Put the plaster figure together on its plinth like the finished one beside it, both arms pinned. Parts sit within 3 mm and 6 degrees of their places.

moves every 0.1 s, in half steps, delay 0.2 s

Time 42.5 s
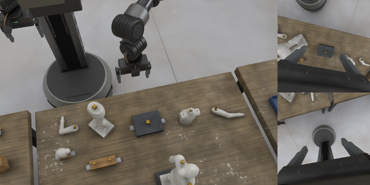C562 R384700420500600500403500478110e334627384 L495721383500600500597500523110e519644438

hold
B500500503
B502500511
B504500524
L504500502 B506500536
B507500547
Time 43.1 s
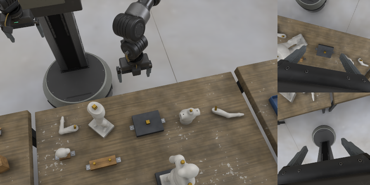C562 R384700420500600500403500477110e335627384 L496721384500600500597500524110e519644439

B508500557
L501500502 B510501566
R501500502 L500500503 B511501573
B512501577
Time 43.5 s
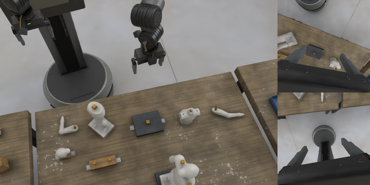C562 R397701418500600500407500462110e351627376 L513721399500600500593500538110e527644454

R503500500 B512501580
L501500502 B513501582
B513501584
B512501580
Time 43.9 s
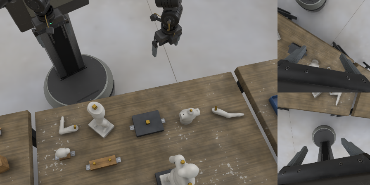C562 R417701419500600500418500443110e380627368 L534721426500600500582500557110e535644482

B512501577
B511501570
B510501564
B508501555
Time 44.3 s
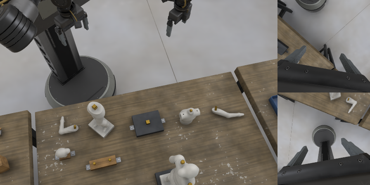C562 R436700424500600500433500426110e412627366 L548721458500600500567500574110e536644513

B507501545
L498498497 B505500534
B503500521
R496500498 B502500510
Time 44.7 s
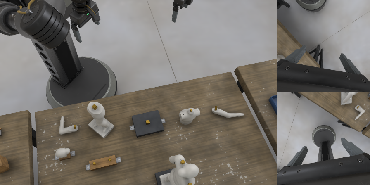C562 R447700429500600500444500417110e435627369 L553721478500600500556500583110e533644535

L498498497 B508500497
R498500497 B521500483
B536499469
L507506490 B549498458
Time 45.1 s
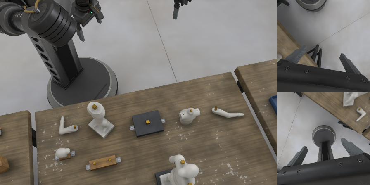C562 R450700430500600500446500416110e440627370 L555721482500600500553500584110e533644538

R507504490 B558498451
L503502490 B560498451
B557498452
B548498459
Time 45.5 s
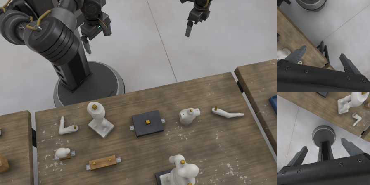C562 R460701411500600500437500422110e443627355 L571721450500600500563500578110e553644513

L495496506 B537499470
B519499485
R498498507 L497496510
hold
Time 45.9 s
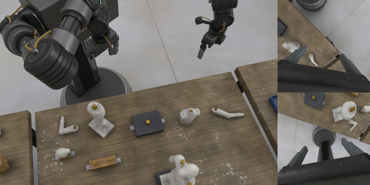C562 R467701393500600500429500429110e443627338 L581722420500600501571500571110e571644482

hold
L500500500
hold
hold
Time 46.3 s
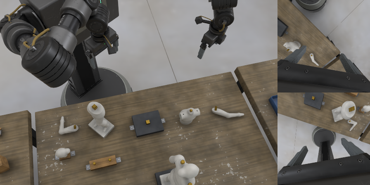C562 R466700395500600500429500430110e443627337 L581721422500600500571500570110e572644480

hold
hold
hold
hold
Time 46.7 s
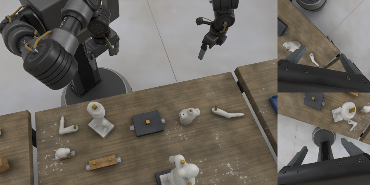C562 R467700394500600500429500430110e444627337 L581721421500600500571500570110e572644480

R502502496500502500460 L499502496500502500460
R505506484498508501460e489492496 L494508485500508500460e496494485
R509510466497518502460e478482494 L487514470499520498460e488484471
R519514446491540504460e472464503 L485518456498542497500e488480464
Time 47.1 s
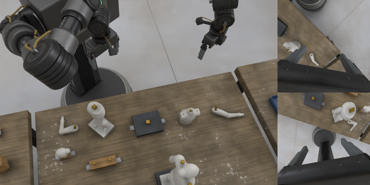C562 R467701394500600500429500430108e444627337 L581721421500600500571500570110e572644480

R524516432485562506461e476450521 L482518449496564495460e488486464
R521518424480578507500e479436536 L483518450495582494460e489494468
R508524424476584505500e480434543 L484518455494588492464e492498473
R488528424474586502500e488454534 L485516456494590492500e494498475
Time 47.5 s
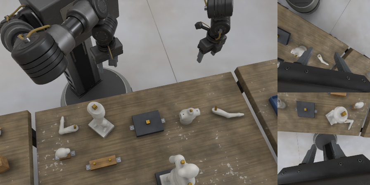C562 R470703385496600495414494449050e439621338 L578724414501600499586499550070e570641474

R473534425470586500500e496472525 L484514455496592491500e492498473
R463536428470584497500e504488515 L484514452494590489500e491496474
R457540432469584496500e509502506 L484514452496592488500
R455538444470576493500 L484514455496590488500
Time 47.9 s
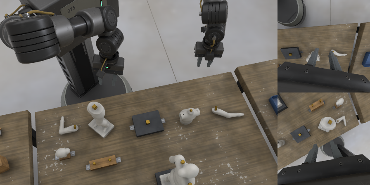C562 R469709370487598483401488505040e437612344 L575728405504600493600495493034e569640468

R458538454472564493500 L482514456498590487500
R468536464482540496500 L482514456496588485500
R478536474490520497500 L484514452497590482500
R488524487 L485516454497590482500e486496471
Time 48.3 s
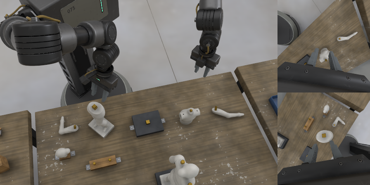C562 R460717358478593472419498559040e439614344 L571731395507599487572486432034e567640462

R494510495497502500500 L484518455498590481500e484494469
L483516458497590480500e490504473
L483516458497590480500e496516478
L486520458499588478500
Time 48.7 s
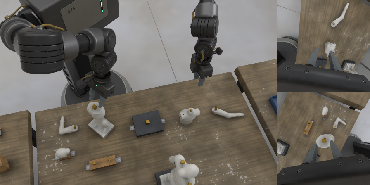C562 R457721355477593471422500563040e440618341 L569734387508598482526480405034e564639456

L486522455498588477500
L485524456498588474500e493514478
L485522456498588474500e501532482
L487524460498588474500
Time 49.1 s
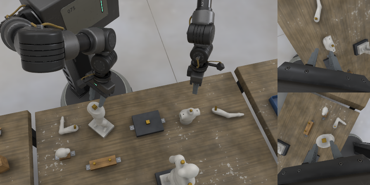C562 R458721355477593471422501563040e440618342 L565738378509596474458480411034e562642451

L490530460497586472500e500532483
L492536463497578472500e497532480
L492542463499566476500e495536476
L497542470498544484500
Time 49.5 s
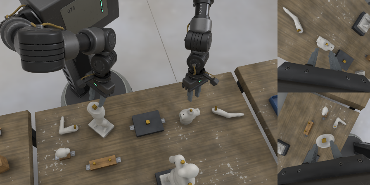C562 R458721355477593471422501563040e440618342 L563744370510594467414491450034e562647447

L500538477498522491500
L502524489
hold
L501502502500500500500
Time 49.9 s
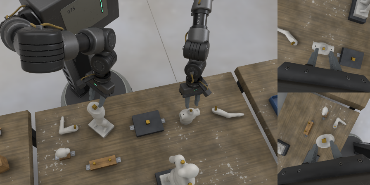C562 R457721355477593471422501563040e440618342 L562751364509593464403500474034e561654443

hold
hold
R495516496501500502500
R490532493501500502493
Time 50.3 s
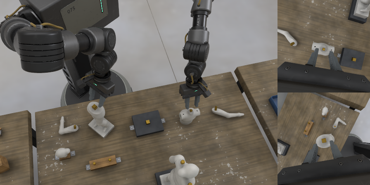C562 R457721355477593471422501563040e440618342 L563752364510593464403500475034e560655442

R487540490
R490532490500500500486
R492522493
R496510498500500500482
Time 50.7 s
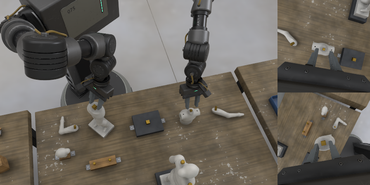C562 R456727354476593471422499563027e441622339 L563752364510593464403500475034e560655442

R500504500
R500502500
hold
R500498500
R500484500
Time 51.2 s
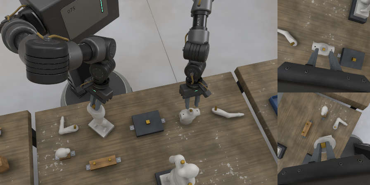C562 R455729353476593471422500563016e442624338 L563752364510593464403500475034e560655442

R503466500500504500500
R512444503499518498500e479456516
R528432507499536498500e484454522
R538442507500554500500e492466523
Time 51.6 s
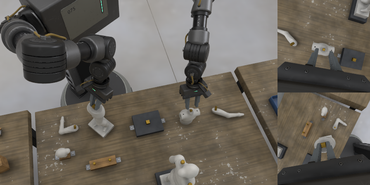C562 R456725353476593472423499564018e441622338 L563752364509593464403500475034e560655442

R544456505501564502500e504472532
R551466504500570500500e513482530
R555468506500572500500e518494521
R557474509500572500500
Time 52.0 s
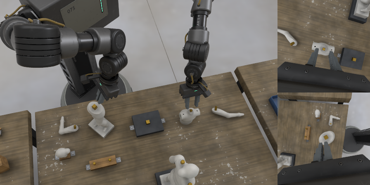C562 R463715354467593482451499587006e439615343 L563752364510593464403500475034e560655442

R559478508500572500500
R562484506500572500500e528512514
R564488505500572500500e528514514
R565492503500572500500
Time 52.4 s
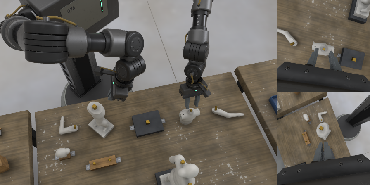C562 R473710355463593497491500600006e443616346 L563752364510593464403500474034e561655442

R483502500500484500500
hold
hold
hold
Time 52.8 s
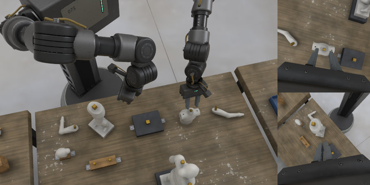C562 R479709355462592506515500599006e447618348 L563752364509593464403500474034e561655442

R503502500500498500500
R499504498500502500534
R481506494498510497500
R457510490496526491500
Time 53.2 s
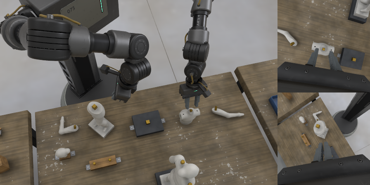C562 R477709355463593503508500600006e445615348 L563752364509593464403500475034e560655442

R436518485494548485500
R426528481491564482500
R428536481493570480500
R442540489495562484500
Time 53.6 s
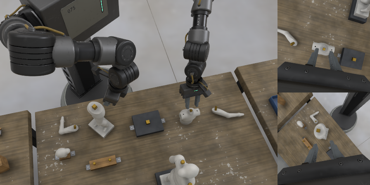C562 R468712354470595507530502595040e435617339 L563752364509593464403500475034e561655442

R459540498497542490500
R477534502499520496500
R490520503
R498508501500502500500
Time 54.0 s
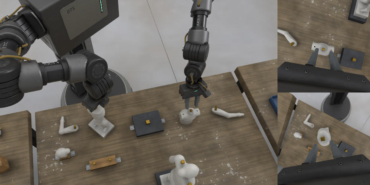C562 R458719352483598512562501579040e416624324 L562752364510593464403500475034e561655442

hold
hold
R492516503502502499500
R489534506502502499493
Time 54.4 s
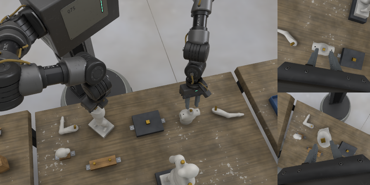C562 R457721352484598513563500578040e415626322 L563752364509593464403500474034e561655442

R488542507
R491534504500500500489
R495522504
R497512502
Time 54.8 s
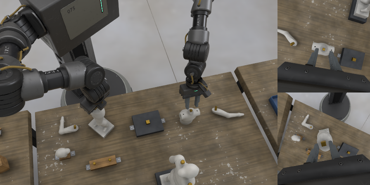C562 R456726353484598514564499577033e415630320 L563752364510593464403500475034e561655442

hold
hold
hold
R500500500500500500481
hold
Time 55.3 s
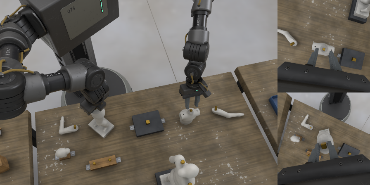C562 R455729353484598514564500577026e416632319 L563752364510593464403500475034e561655442

hold
hold
hold
hold
hold
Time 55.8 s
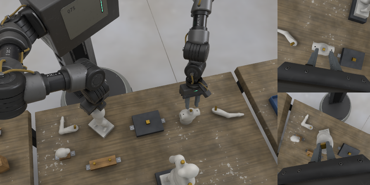C562 R455729353484598514564500577016e416632319 L563752364510593464403500475034e561655442

hold
R500484500
R503466500500504500500
R515444504500518500500
R529430506500534500500e488460517
R542432509499552498500e491466514
R550444510499564498500e496478511
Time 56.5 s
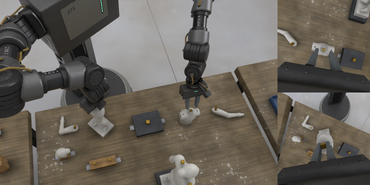C562 R456725353484598514567500574016e415629320 L563752364509593464403500475034e561655442

R556456508499570498500e502490506
R559462505500570500500e506496505
R562466503500572500500e512498506
R565472506500572500500e516502505
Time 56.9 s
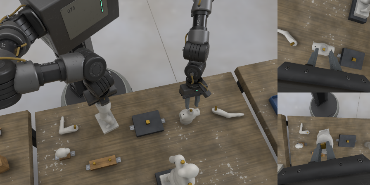C562 R465714354491598519590500543016e414625323 L563752364510593464403500474034e561655442

R566476508502574499500e521504504
R566480508502572499500e525504506
R566484505500572500500e529504508
R568488504500572500500e534508509
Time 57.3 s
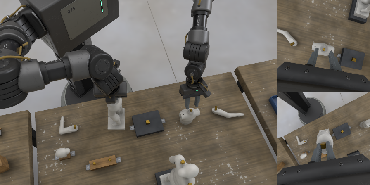C562 R477709355500598521600500496016e418625324 L563752364510593464403500475034e560655442

R568490504500572500500e537510510
R570492503502572499500e540510513
R567498502500572500500e543510518
R567504502499572498500e547512520
